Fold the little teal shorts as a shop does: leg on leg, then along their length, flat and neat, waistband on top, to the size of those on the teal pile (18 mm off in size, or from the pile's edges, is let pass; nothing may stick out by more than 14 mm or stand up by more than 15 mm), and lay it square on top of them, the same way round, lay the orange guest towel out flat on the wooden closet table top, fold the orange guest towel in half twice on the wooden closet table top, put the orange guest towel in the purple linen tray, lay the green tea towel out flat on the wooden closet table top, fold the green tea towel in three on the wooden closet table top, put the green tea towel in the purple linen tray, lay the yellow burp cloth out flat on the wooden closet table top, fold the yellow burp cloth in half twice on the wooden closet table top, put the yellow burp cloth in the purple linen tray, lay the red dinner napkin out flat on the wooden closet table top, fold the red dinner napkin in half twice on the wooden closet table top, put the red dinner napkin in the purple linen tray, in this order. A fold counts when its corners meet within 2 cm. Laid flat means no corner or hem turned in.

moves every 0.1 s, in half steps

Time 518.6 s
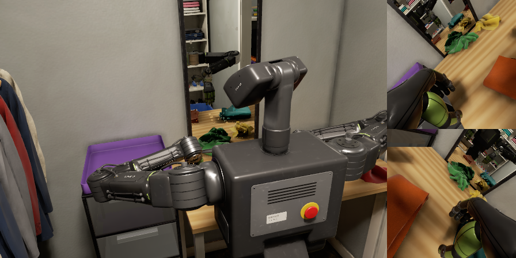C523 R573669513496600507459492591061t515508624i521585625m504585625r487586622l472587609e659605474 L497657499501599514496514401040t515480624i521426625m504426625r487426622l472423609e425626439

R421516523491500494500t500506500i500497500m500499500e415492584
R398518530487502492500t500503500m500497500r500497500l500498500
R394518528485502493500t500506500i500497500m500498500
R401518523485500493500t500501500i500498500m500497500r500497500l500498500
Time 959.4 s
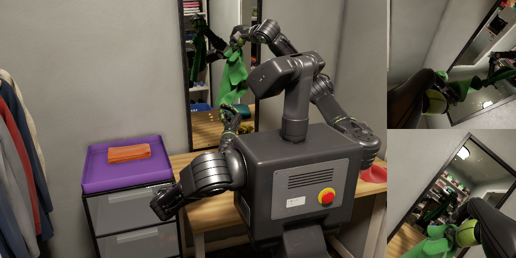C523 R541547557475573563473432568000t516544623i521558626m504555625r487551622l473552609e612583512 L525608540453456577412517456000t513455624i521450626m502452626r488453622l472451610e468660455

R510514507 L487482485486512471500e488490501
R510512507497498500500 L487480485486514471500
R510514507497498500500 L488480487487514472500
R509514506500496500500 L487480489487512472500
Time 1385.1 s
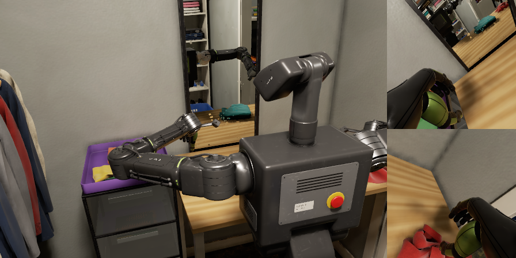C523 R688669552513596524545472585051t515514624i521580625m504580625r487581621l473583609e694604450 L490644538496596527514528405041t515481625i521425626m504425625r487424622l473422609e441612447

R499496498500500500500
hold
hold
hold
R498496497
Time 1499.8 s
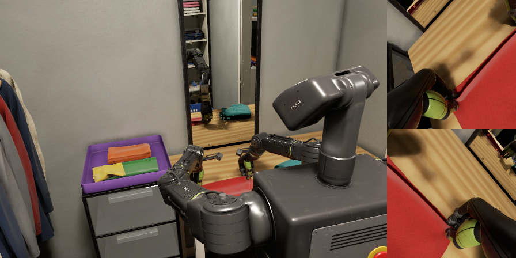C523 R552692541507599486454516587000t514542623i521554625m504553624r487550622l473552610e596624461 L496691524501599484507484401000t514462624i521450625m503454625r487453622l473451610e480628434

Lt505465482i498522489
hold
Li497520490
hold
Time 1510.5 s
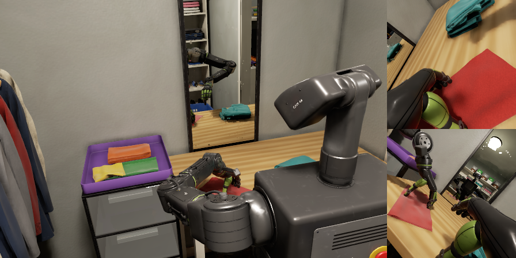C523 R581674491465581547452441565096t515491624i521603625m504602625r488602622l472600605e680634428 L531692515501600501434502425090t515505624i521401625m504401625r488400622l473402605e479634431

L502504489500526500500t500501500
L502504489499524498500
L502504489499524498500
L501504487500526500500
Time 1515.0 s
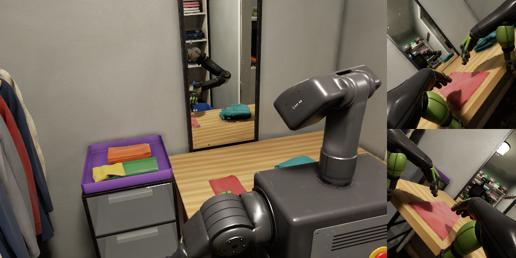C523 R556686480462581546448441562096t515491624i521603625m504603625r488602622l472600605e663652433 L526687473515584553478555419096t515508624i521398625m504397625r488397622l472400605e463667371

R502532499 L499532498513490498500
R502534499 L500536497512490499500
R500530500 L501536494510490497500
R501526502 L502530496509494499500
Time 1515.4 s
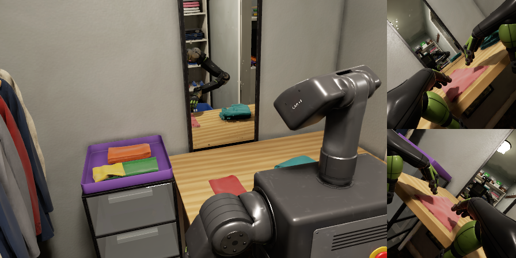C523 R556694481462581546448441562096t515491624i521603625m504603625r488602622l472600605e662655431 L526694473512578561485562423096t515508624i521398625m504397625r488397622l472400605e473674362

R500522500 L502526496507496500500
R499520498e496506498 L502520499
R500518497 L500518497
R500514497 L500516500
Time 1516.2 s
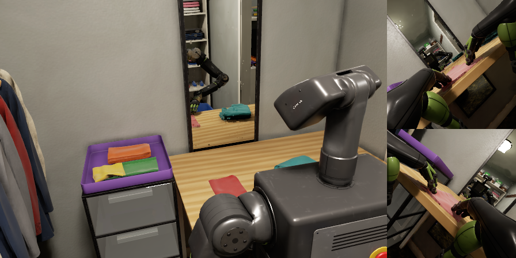C523 R556701481462580546448441562096t515491624i521603625m504603625r488602622l472600605e660658429 L526701473511576564486565425096t515508624i521397625m504397625r488397622l472400605e481678357

hold
Lm500501500
Rm501499500
R500500500 L500502500
L501502502
R500500500 Li500502501m499502500
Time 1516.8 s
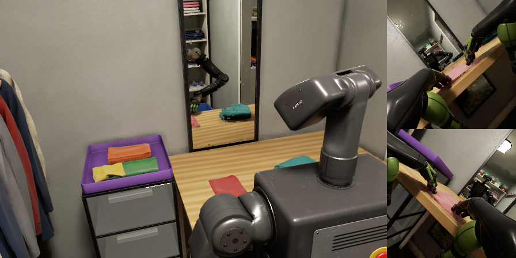C523 R556701481462580546449440562096t515491624i521603625m504603625r488602622l472600605e660658429 L526702473511576564487565425096t515508624i521397625m504397625r488397622l472400605e482678357

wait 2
L500502500i501502501
hold
R502502496501500502500 L500504497502500499500m500502501
R502502493505500504500i499499500 L501506494504500499500m501502501
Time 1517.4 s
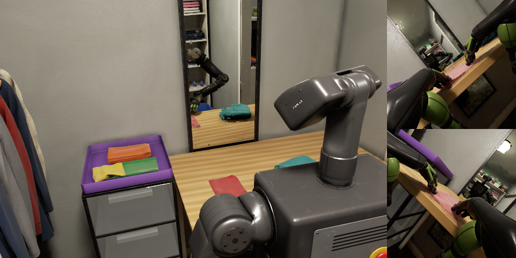C523 R556701481462580546449440561096t515491624i521603625m504603625r488602622l472600605e660659428 L526702473511575565487566426096t515508624i521397625m503397625r488397622l472400605e482678356

R502506489509502509500 L502508493509500499500
R501508487513502511500m500498501 L505510489513502498500
R502508486514500512500i500500501 L505510486513502498500i500503501m500503500
R502508486514500512500t500501500i501498501m499497501r500499500 L503510488513502498500t500499500i500502500m500501500r500503500l500501501
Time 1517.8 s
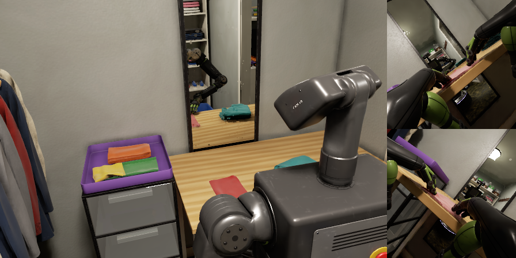C523 R557702479456573553454431556096t515491624i520603625m504603626r488602622l472600605e660663421 L527703471513569571487572432096t515508624i521397625m504396625r488397622l472400604e493681350

R501510487515502511500m499497500 L505510489513500498500t500494501i500503501m500502500r500504500l500502501
R499508488515502511500t500502501i500497501m499500500r500496500l500499501 L505510489513500498500t500498500i500504500m500504500r500502500l500501500
R497506490513502511500t500506501i500496501m500499500r500495500l500497501 L505510489513502498500t500494501i500503500m500503500r500502500l500501501e581502483
R499504491513502511500t500504500i500495500m501495500r500497500l500498501 L503508490513502498500t500485502i500508502m500506501r500503500e573500488
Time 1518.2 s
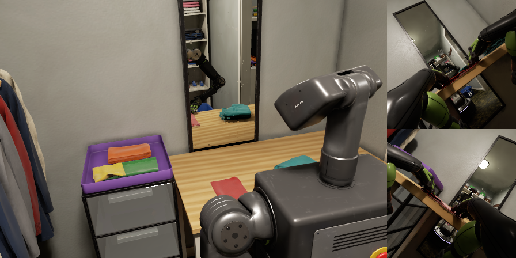C523 R557703476452563561461422549093t515494625i521601626m503603626r488599622l472599605e659667416 L528704470515561578488579440092t515504625i521398625m504398625r488401622l472401605e509682345

R497504490513500511500m501496500 L504506492513500498500t500497500i500504501m500502500r500504500l500502501e555498494
R497504490511500509500i500496500m500496500r500499500 L504504492510500497500t500492501i500508502m500504501l500502501e538496497
R499502491508500507500t500502501i500498501m500499500r500496500l500497502 L502502493507500500500t500507498i500504500m500505500r500501500l500501500e523498498
R498500494505500504500t500509501i500495501m500497500l500496502 L501502494504500499500t500496500i500505501m500503500r500502500l500501501e510498497
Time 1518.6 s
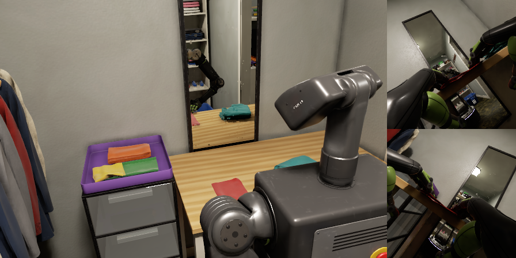C523 R556704474448554566467416543087t515497625i521599625m504599625r488596622l472598606e657669415 L529704468516554583489584447080t515496626i521401626m504401626r488404622l472403606e519681344

Rt500503500i500497500m500499500r500497500 Lt500485500i500510502m500505500r500502500
R499500498t500507500i500495500m500498500 Lt500498500i500503501m500502500r500503500l500502501
R499500498500500500500t501511500i500491501m500496500r500498500 Lt500510499i500502500m500503500r500499500l500499500
Rt500495499i500499500m500499500r500503500l500503499 L499504498i500502499r500498500
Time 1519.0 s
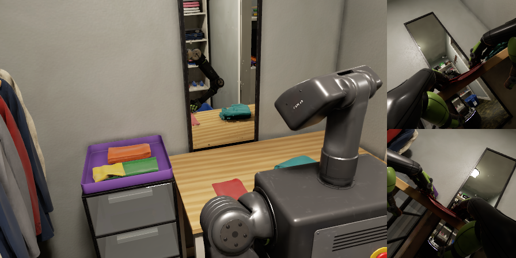C523 R556703474447553567467415541075t515506625i521596625m504597625r488594622l472594607e657669414 L529704468517553583490585448077t515494626i521402626m504402625r488405622l472404607e519681344

Rt500491499m500499500 Li500503499r500498500
R500502500
Li500504500m500504500
hold
Lm500505500
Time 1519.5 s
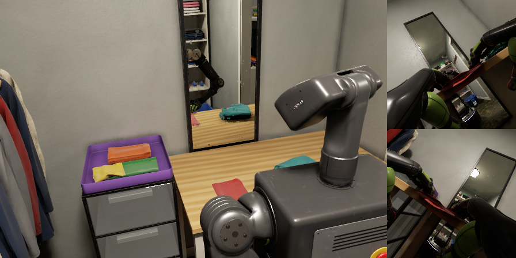C523 R556704474447553567467415541085t515498624i521597625m504597625r488597622l472596607e657669414 L530704468517553583490585448085t515502625i521403624m504402625r488403622l473404607e519681344

Rt500502500i500497500m500498500r500499500l500499501 Li500506501m500504500r500501500l500501501
R498498501t500503501i500497501m500499500r500494500l500497501 L498500501t500498500i500507501m500502500r500507500l500504502
R497496502t500509501i500494501m500497500l500496501 L500498503t500487501i500511501m500504500
R496492505t500505500i500493500m500490500l500495502 L501494504t500491500i500504501m500506501l500503501
R495490506i500494500m500494500r500494500l500496502 L500490507t500497499m500507500r500506500l500504501
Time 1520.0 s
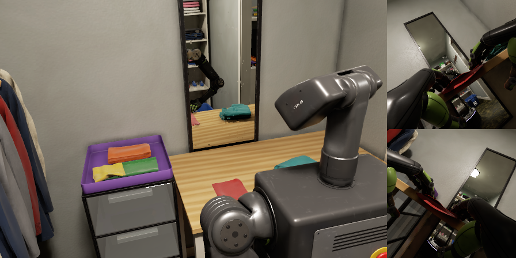C523 R556703474447553567467415541074t515504625i521593625m504594625r488592622l472592608e657669415 L530703468517553583490585448072t515494625i521407625m504406625r488409622l473409609e518681344

R495488506t500508499i500488500m500488500r500489500l500491501 L500488507t500494499m500512500r500510500l500505501
R495488506t500501500i500498500m500499500r500495500l500497500 L500486507t500492499m500512500r500506500l499504500
R495486506t500507500i500496500m500498500r500497500l500498500 L499486506t500489500m500512500r500511500l499507499
R496486505t500508500i500490500m500490500r500494500l500495500 L499488506t500499500i500502500m500501500r499500500l499498498
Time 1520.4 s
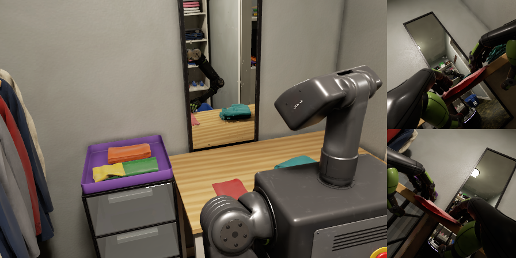C523 R555700476447553566467415542064t515508625i521587625m504588625r488584622l472586609e657669415 L530700470517553583490585448059t515486624i521407625m504418626r488418622l473418611e516681344

R496486505t500510500i500488500m500488500r500488500l500488500 L502488506t500490499i500509500m500502499r500501500l499498498
R495486504t500510500i500488500m500488500r500488500l500489500 L500488507t500497500i500505500m500506500r500506500l499499499
R495486504t500510500i500488500m500488500r500488500l500490500 L499486506t500490500i500511500m500512500r500512500l500512500
R495486504t500510500i500494500m500488500r500494500 L498488504t500491500i500511500m500512500r500512500
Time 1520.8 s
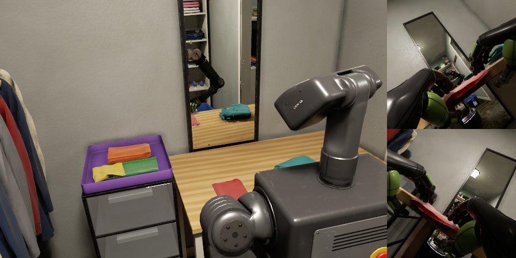C523 R554698477447553566467415542037t515521625i521572626m504573625r488571622l473573609e657668416 L530698471517553583490585448045t515480624i521415626m504424625r487426622l472421609e515682345

R497486502t500510500i500494500m500489500r500494500l500496500 L500488503t500491500i500511500m500512500r500512500l500512500
R496486501t500505500i500494500m500494500r500494500l500495500 L501488502t500491500i500512500m500506500r500506500l500506500
R497486500t500505500m500494500l500495500 L501486502t500492500i500513500m500505500r500506500l500505500
R497486500t500505500i500494500m500495500r500494500l500494500 L501484502t500498500m500505500r500506500l500505500
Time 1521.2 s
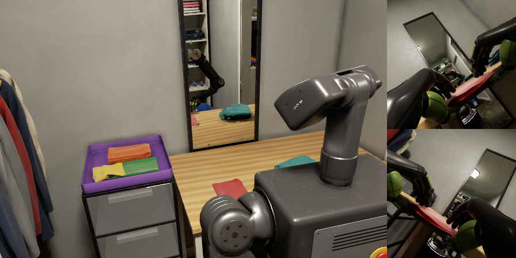C523 R554695477447553566467415542019t515529625i521564626m504562626r488563622l473566610e657668416 L530696471517553583490585448021t515470625i521431626m504435625r487436622l473432609e513682345

R497486500t500505500i500494500m500494500r500494500l500494500 L502484499t500497500i500506500m500505500l500505500
R497488500t500506500i500494500l500494500 L502486499t499495500i500506500m500505500r500505500l500505500
R497490500t500504498i500498499m500499499r500494500l500492500 L502490499i500506500m500505500l500505500
Rt500510497i500496499m500497499r500494500l500493500 Lt500495500i500507500m500504500l500504500
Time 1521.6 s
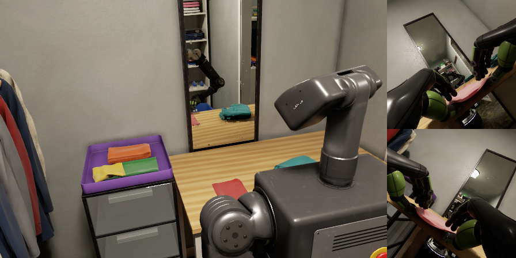C523 R553693477447553566467415542009t516533625i521557625m504556625r488556622l472559610e658668416 L531693471517553583490585448011t515467625i521440626m504442625r487443622l473439609e511682345

Rt501515495i500494497m500496498r500494500l500494500 Lt501486496i500507498m500504499r500504500l500506500
Rt501518494i500492497m500495498 L498500501t502474490i499513495m500507497r500505500l500506500
Rt500514495i500495498m500497499 Lt503472488i499513495m500508497r500505500l500506500
Rt500514495i499495498m500497499 L498496504t503468483i499515493m501509496
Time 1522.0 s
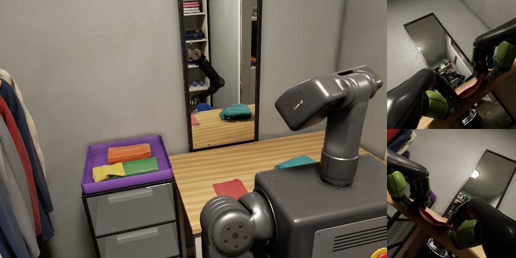C523 R553692476447553566467415542000t517540623i521554624m504554624r488551622l472553610e658668416 L531693471517553583490585448000t516460624i520446624m504446624r487448622l472446609e511682345

R498496504
L498496507t503468483i499516492r500501500
R499492506i500494498 L498492507
R498490504t500510496i500495498 L496486508r500501500l500501500
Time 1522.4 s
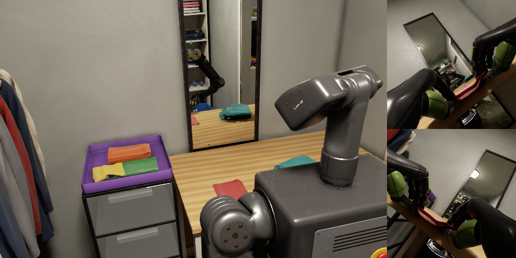C523 R553692477447553566467415542000t516541623i520555624m504554624r488550622l472553610e658668416 L531692471517554583490584447000t516459623i517447624m505447624r487449622l473448609e510682345

R498482507t500505499i500497500m501499500 L495480511m500508496
R498476507t499503499i500498500 L499476508t503472487i503514495m500507497
R498474504 L498474504t502480492i504510497m500505498
R498478501i500497499l500499500 L498476501t501487495i503507498m500503499
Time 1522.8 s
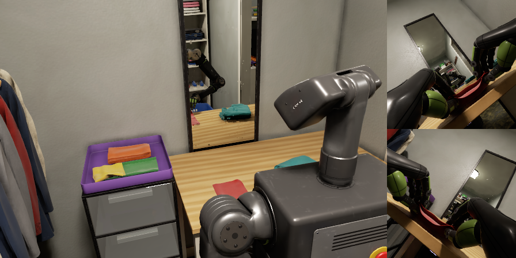C523 R553687478447553566467415542000t516541623i521555625m504553625r488550622l472553610e658667417 L531688473517553583490585448000t517458624i519446625m504446625r487450622l473448609e505682347

R497486500 L500484500t500487494m500504498r500501500
R497494500 Lt499486495l500501500
Rt500504499 Li500508497
L498500501
R500498500
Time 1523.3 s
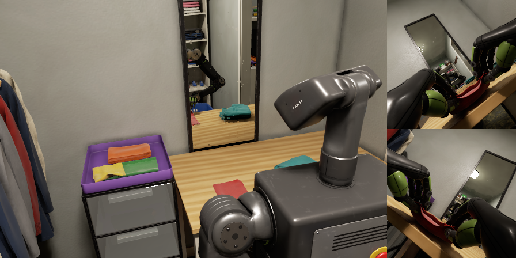C523 R553686478447553566467415542000t516541623i521555625m504554625r488550622l472552610e658667417 L531686473517553583490585448000t518458624i521445625m504446625r487451622l473449609e503682347

hold
Rr500499500
R500494500 L499494498m500505498
R498490501497500500500 L499490498
R499484506 L497482502497500500500
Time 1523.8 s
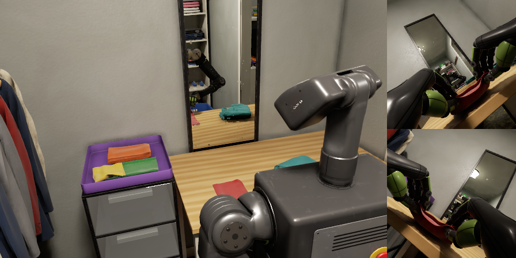C523 R552684478447554566467416543000t516541623i521555625m504554625r488550622l472552610e659667417 L530685473517554583490584447000t518458624i521445625m504446625r487451622l473449609e502682347

R499476508494500499500 L495476506494502499500t499486494
R498472511493500498500 L494472509493502498500
R498472511493500498500 L495474511493500498500
R499474513493500498500 L495474511493500498500e443490534
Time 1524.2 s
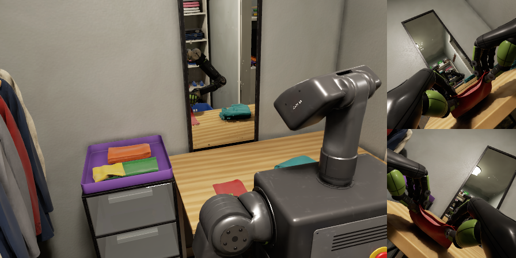C523 R552679481448558563466418546000t516541623i521555625m504554625r488550622l472552610e659665420 L530679475518557580491582443000t518458624i521445625m504447625r487451622l473449609e490680353

R501472514492500499500 L497472512493500498500e440486539
R498472514492500499500 L496472515492500499500e440482546
R495472516490500497500 L494472519489500498500e446480552
R495474521488500497500 L493474520488500497500t499485494i499509497
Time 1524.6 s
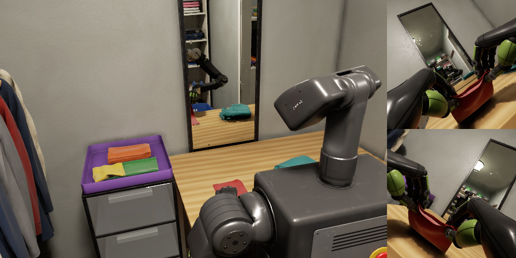C523 R552674484449563559465422552000t516541623i521555625m504554625r488550622l472552610e660661425 L528674479519563576492578438000t518458624i521445625m504447625r487451622l473449609e478677363

R496474525488500497500 L494474522488500497500t499486494
R494476526488502497500 L495476524486500498500
R494478526488502497500 L494476526486500498500
R494480526486500498500 L494478529486502498500
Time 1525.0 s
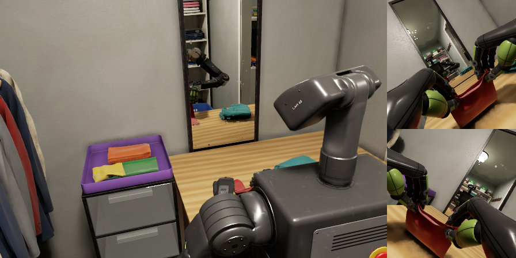C523 R550669491451570552463429561000t516541623i521555625m504554625r488550622l472552610e658655435 L527669485521570568494570429000t518458624i520446625m504447625r487451622l473449609e469671377

R496480528485500496500 L494480529485502496500
R496482528485500496500 L492484530485500496500
R493484528485500496500e491464539 L492486530486500498500
R494486529485500496500 L492486530486500498500
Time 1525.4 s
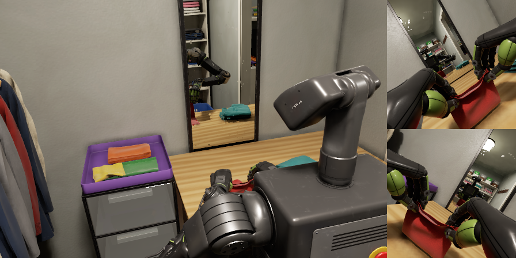C523 R549667496453576544461437567000t516541623i521555625m504554625r488550622l472552610e657650441 L526667491522576561495563423000t518458624i520446626m504447625r487451622l473449609e466667385

R495490531485500496500t500505498i500496499m500498499 L492490530485500496500t500483493i500510496m501505498
R494494532485500496500t500504499i500497499 L494494532484500495500t499486494i500509496m501504498
R495494534485500496500 L494494532484500495500t499485494
R494494532485500496500m500499500 L492492530485500496500t499484493i499510496m500505498
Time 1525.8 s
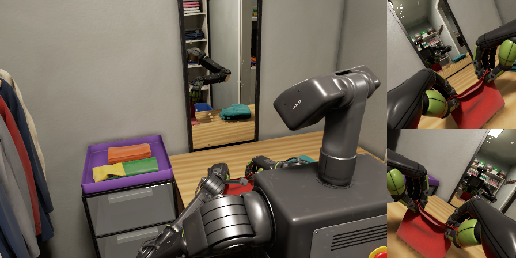C523 R548666503455582535460446574000t516541623i521555625m504553624r488550622l472552610e654643447 L524666498525582551497553415000t518458624i521445625m504446625r487451622l473449609e464662395

R494494532483500497500t500505498i500496499m500498500 L491494531483500497500t499485494i500509497
R494494529483500497500 L491496531483500497500t499484493i500510496
R494496529484500495500t500506497i500495498 L494496532485500496500
R494500529484500495500t500505498l500499500 L494498529485500496500t499486495i499509497e500472537
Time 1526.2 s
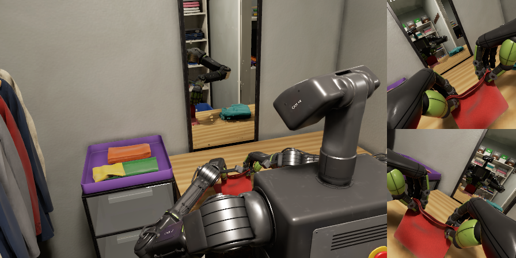C523 R546666510458587524458457580000t516541623i521555625m504552625r488550622l472552610e650637453 L523666505527587541498543410000t518458624i522445625m504447625r487451622l473449609e464656403

R494504529485500496500i499496499 L491504529485500496500m501504498
R494506529483502497500i499497499e478470521 L491508529485500496500
R494508529483502497500 L493508528482500496500t499485494i499510496m501505498r500501500l500501500
R496508528485500496500t500507498i500495498 L494508526483500497500t499482492i499512495m500506497
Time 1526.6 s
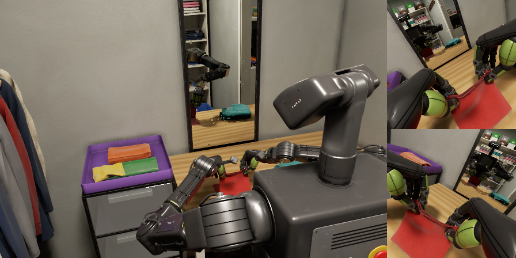C523 R545668516460591513458469585000t516541623i521555625m504552625r488550622l472551610e646631457 L521668511530591529499531405000t518457624i521445626m504446626r487451622l473450609e465651410

R494512526485500496500t500505499i500496499 L494512526485500496500t500478490i499514494m500507497
R493510525485500496500t500507498i500495499 L496512525485500496500t500475488i498516493m500508496
R494514522485500496500t500504499i500496499 L495512524485500496500t500479491i498513495m501507497
R497514522485500496500t500505498m500498499r500499500 L497514522486500498500t499487494i499510496m501504498
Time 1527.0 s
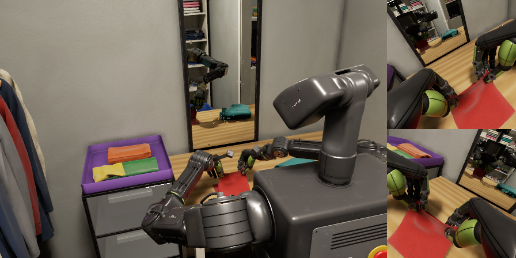C523 R544672521462593502457480588000t516541624i521555625m504552625r488550622l472551610e640627460 L520672516533593518499520402000t517457624i519445626m504448625r487452622l473450609e468647416

R497516522485500496500 L495516521486500498500
R497516522488500497500 L494518519486500498500t499486494m500505498r500501500
R497520517488500497500 L493520518486498498500
R497520517488500497500 L495520516488498497500
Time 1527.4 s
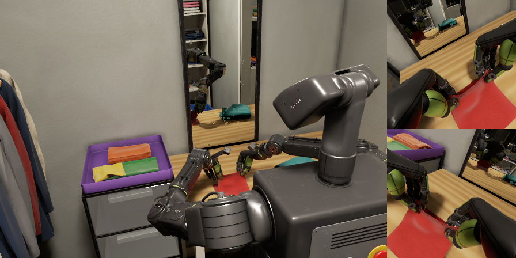C523 R543676526465593492457491590000t516541623i521555625m504552625r488549622l472551610e633626462 L519677520535593508500509400000t518457624i520445626m504448625r487453622l473450609e472645421

R497520517488500497500 L495518516488500497500
R498520514488500497500 L496518515489500498500
R495520511489500498500 L497518512489500498500i500511496
R497516510490502497500 L497516510489500498500
